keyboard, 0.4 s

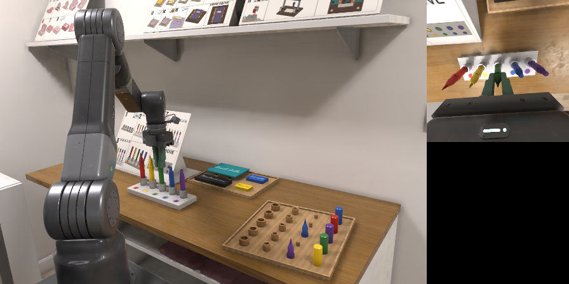R -207 403 1181, 0 100 0, 78 0 -62, 14. Base. Camera 529, -1 27 96, 100 4 0

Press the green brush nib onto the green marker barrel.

> f3 x14
